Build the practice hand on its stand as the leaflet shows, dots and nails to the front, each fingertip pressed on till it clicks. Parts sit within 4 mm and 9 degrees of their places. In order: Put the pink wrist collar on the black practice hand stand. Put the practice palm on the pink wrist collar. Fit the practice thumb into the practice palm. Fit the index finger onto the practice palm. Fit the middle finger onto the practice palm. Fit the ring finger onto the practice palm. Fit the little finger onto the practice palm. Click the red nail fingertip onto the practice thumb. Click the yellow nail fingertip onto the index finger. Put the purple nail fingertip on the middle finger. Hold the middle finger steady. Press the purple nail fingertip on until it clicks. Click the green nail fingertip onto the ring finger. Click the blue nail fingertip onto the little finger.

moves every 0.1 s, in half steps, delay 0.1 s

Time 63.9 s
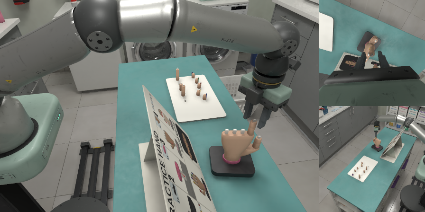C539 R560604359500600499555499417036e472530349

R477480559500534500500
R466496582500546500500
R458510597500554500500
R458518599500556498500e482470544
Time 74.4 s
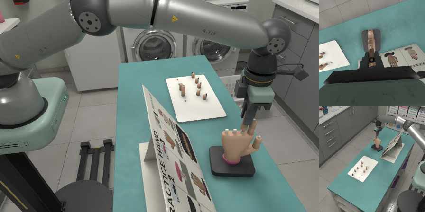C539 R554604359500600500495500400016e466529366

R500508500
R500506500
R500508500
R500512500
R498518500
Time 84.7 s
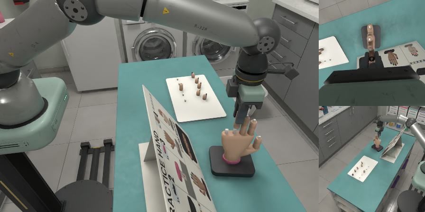C539 R549603359500600500496500400016e462522363

R499512504
R500510502
R500508500
R500506500
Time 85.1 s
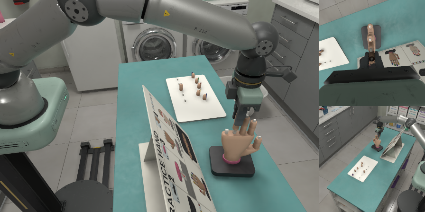C539 R549605360500600500495500400016e462523363

R500506500
R500508500
R500510500
R500512500
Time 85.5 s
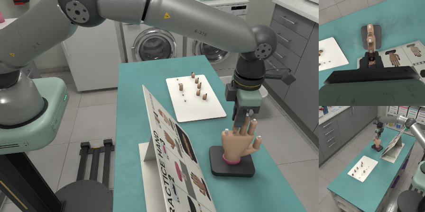C539 R549607360500600500495500400016e463523363

R500514500
R500514500
R500510500
R500506500
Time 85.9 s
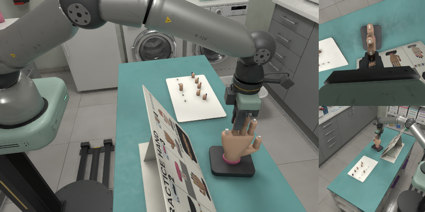C539 R549610360499600500495500400016e463524363

hold
hold
R500506500500500500520
hold
hold
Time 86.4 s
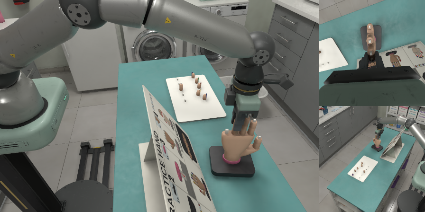C539 R549610360500600500495500400033e463524363

hold
R500490500
R500476500
R500460502
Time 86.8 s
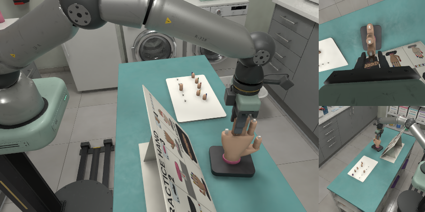C539 R549609360500600500495500400036e463524363

R500446502e488482496
R496446516500506500500
R489460535500514500500
R483476562500522500500
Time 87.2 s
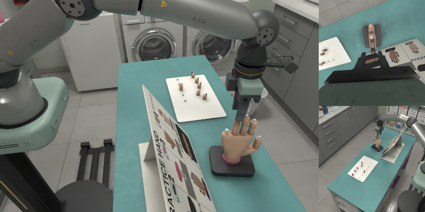C539 R548598362500600500491500400036e461520363

R478488586500532500500
R472498595500536500500
R470504599500536500500
R468506598500536500500
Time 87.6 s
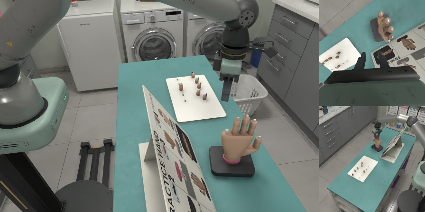C539 R543596381500600500467500405036e457512372

R470508599500538500500
R472512601502538500500
R470514601502536502500
R470514601500536500500
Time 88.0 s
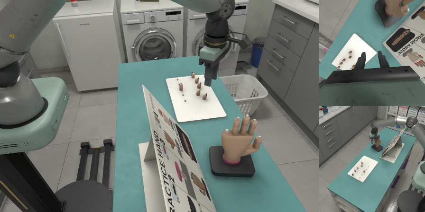C539 R536599404500600501442501419036e454507384

R470516601500536500500
R470520601500536500500e493502550
R470524599500538500500
R470530601500538500500
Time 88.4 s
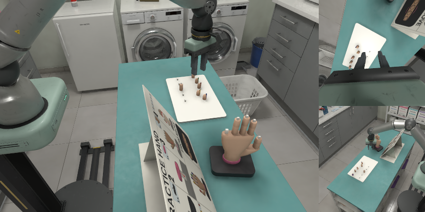C539 R529603426500600500421500438036e452506396

R472534599500536500500
R474540595500534500500
R475548593500534500500
R475560587500532500500
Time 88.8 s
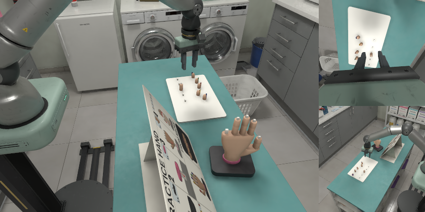C539 R523611448500600500407500463036e451510410

R479572578502528500500
R483580560500522500500
R486584542500514498500
R491574523500508498500
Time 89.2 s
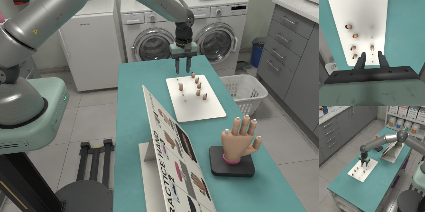C539 R519628464500600500402500482036e453520423

R495554509500504500500
R499534504
R500518500
R500506500
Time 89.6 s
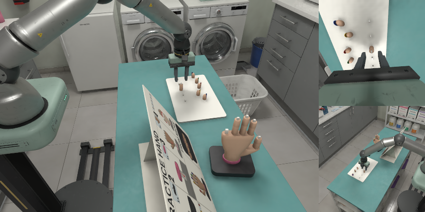C539 R518638466500600500401500484036e454528427

R500502500
hold
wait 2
R502506500
R502516500502502500500
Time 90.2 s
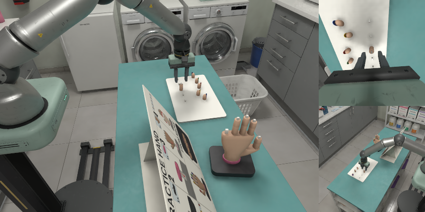C539 R518639466500600500401500484036e455528427

R502528500
R500534500
R500528500
R500520500
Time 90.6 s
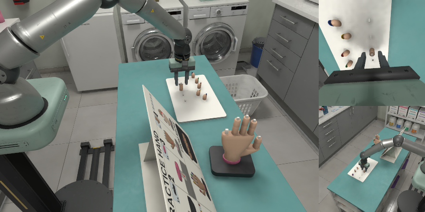C539 R518644466500600500401500485036e456532428

R500512500
R500506500
hold
R500500500500500500464
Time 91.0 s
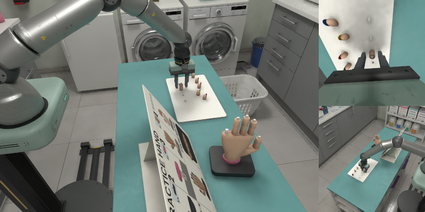C539 R518648466500600501401500485036e457534428

hold
hold
hold
R500500500
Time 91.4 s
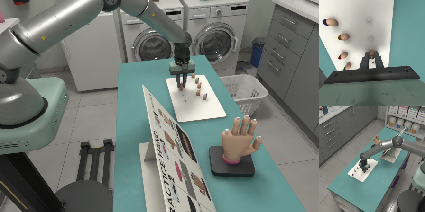C539 R518647466500600501401500485016e457534428

R500492500
R500482498
R501474490500496500500
R505472477498490500500e501476476
R511466451500482500500
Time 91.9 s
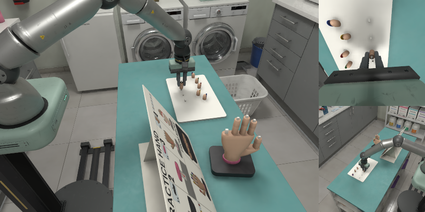C539 R518644465500600501401500484016e456531427

R518462428500474500500
R520460416500470500500
R521460410500468500500
R521462406500466502500
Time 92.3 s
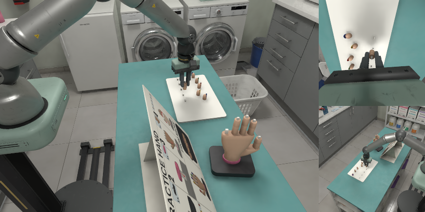C539 R522636451501600500406501466016e458523416

R523462406500464502500
R525462407500464500500
R521464406500466500500
R521464406500466500500
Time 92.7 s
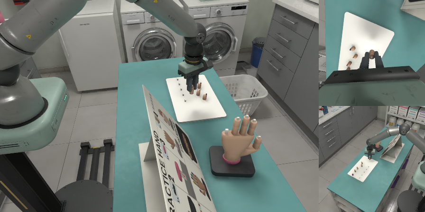C539 R527627430500600501419501442016e458516401

R521464406498466500500
R521464406500466500500
R523466406500466500500
R523464406500466500500e499496435
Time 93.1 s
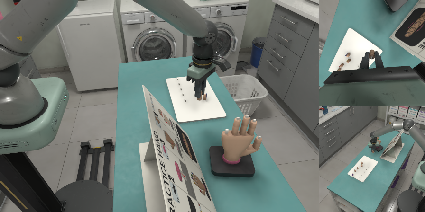C539 R531619409500600501437501422016e458512388

R523462406500464500500
R522464404500464500500
R522468404500466500500
R524470404500466500500
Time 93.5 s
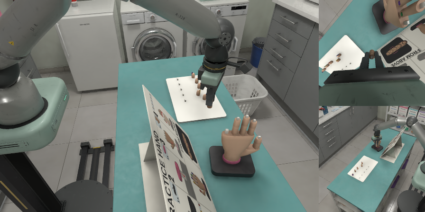C539 R536611387500600501461501408016e457511374

R523470406500466500500
R522474416498468500500
R518482430498474500500
R513496453500482500500
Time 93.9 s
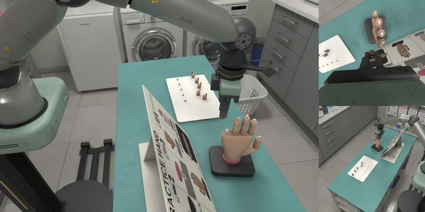C539 R541604367500600501486501401016e457514363

R506506475500490500500
R503512490
R502510500
hold
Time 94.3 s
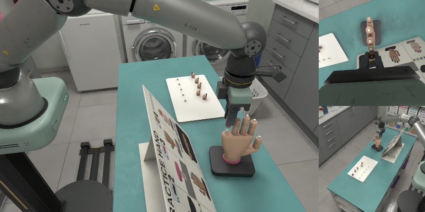C539 R543605360500600501495501400016e458517360

hold
hold
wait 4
R498506500500498500500
R498512500
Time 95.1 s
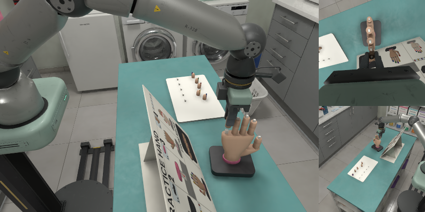C539 R543605360500600500495500400016e458517360

R500514500
R500512498
R500508500
R500508500
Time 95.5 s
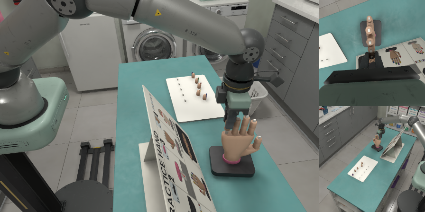C539 R543608360500600500495500400016e459518360

R502508500
R500508500
R500508500
R500510500
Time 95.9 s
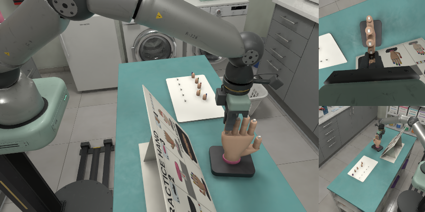C539 R543610360500600501495501400016e459519360

R500514500
R500514500
R500510500
R500506500
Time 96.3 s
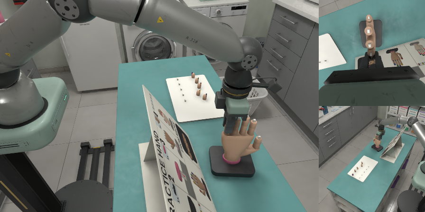C539 R543612360500600501495501400016e460520360

hold
hold
R500506500500500500520
hold
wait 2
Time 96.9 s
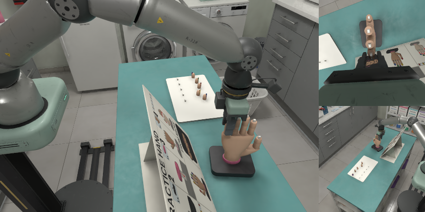C539 R543613360500600501495501400036e460520360

R500492500
R500478500
R500458502500498500500
R499438506
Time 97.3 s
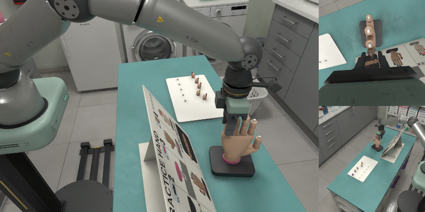C539 R543611360500600501495501400036e459519360

R499436520500494500500
R501444538500486500500e488480510
R500462561500478500500
R497480580500470500500
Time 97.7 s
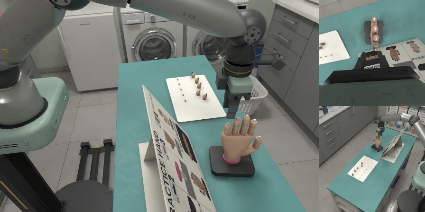C539 R543598365500600501501501400036e457514362

R494496596500466500500
R498506599500464500500
R498514599500464500500
R498520601500464500500
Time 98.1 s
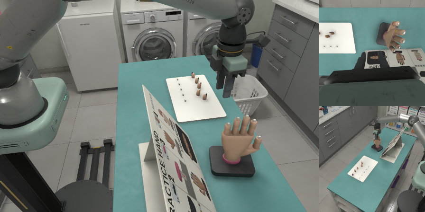C539 R542596385500600501526500404036e457512369

R498522603500464500500
R498524603500464500500
R498524601500464500500
R498526601500464500500
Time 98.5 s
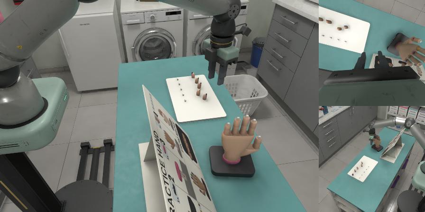C539 R542601407500600500552500415036e460516379

R498528603502464500500e520536543
R498532603500464500500e520542545
R496538598500464500500
R496542598500464500500
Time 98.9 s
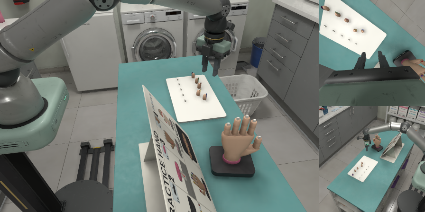C539 R541607430499600500574501433036e465524390

R496546596500466498500
R497552592500466498500
R496558586500468500500
R498564583500470500500
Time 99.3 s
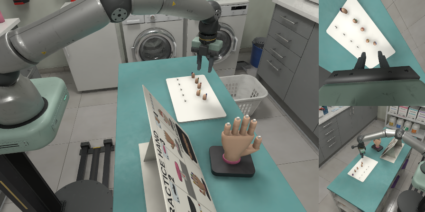C539 R541617452500600500590500456036e468536403

R500570569502476498500
R499576550502482498500
R500568530500488500500
R500554514
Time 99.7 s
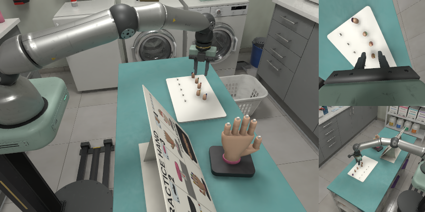C539 R540633467499600501596501473036e469553416

R499534504
R500518500
hold
hold
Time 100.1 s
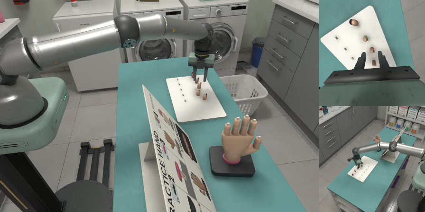C539 R540641469499600500597501475036e468560419

R500500500
hold
hold
R500508500500502500500
R500516500500504500500
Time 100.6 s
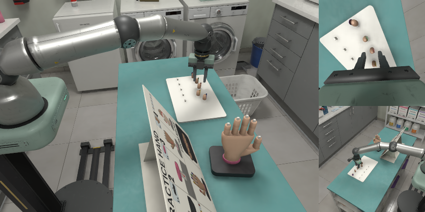C539 R540642469499600500597501475036e468560419

R500526502
R502532500500502500500
R502530500
R500520500
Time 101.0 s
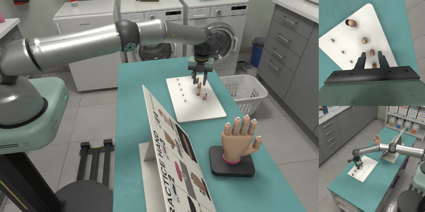C539 R540647469499600500596501473036e468565420

R500510500
R500506498
R500502500
hold
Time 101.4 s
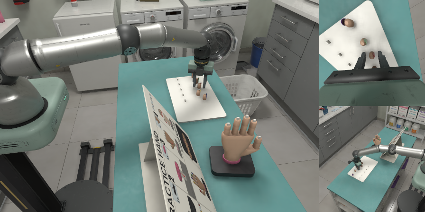C539 R540650469499600500596501473036e468567421

hold
R500500500500500500464
hold
hold
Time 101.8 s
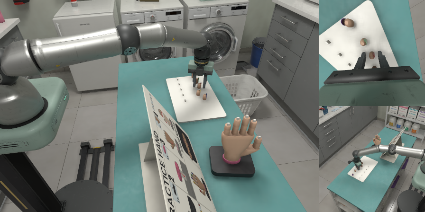C539 R540650469499600500596501473034e468567421

hold
hold
R500494500
R500484500
R500472500
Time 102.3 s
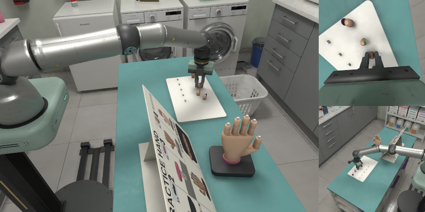C539 R540650469499600500596501473016e468567420

R500462500
R500456500
R500456500
R500468500
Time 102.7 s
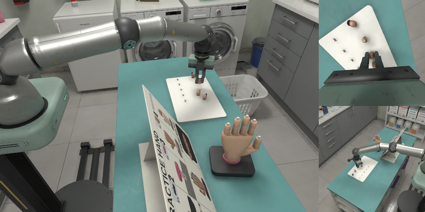C539 R540642469499600500596501473016e468561419

R500486500
R500496500
hold
hold
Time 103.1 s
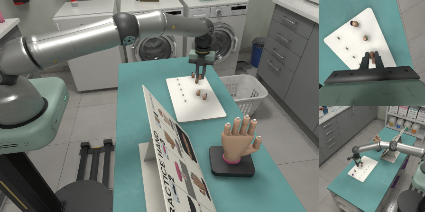C539 R540638469499600500596501473016e468558419

hold
B500495500
B500483500
R500498498 B501468500
B501456500
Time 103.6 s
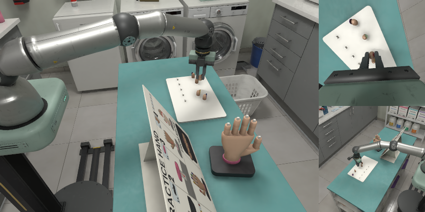C539 R541638466499600500596501473016e468558416

B500451500
B500455500
B501466500
B501483500
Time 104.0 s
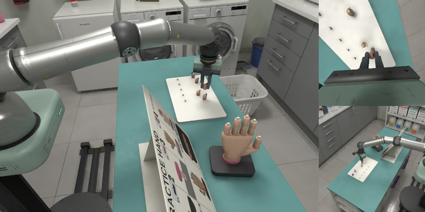C539 R543637445499600501596501473016e471558396

hold
hold
hold
hold
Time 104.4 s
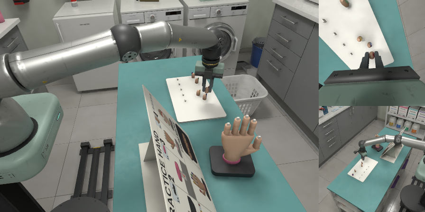C539 R544637442499600500596501473016e472558392

hold
R500500498
R503494490500496500500
R505484480500490500500
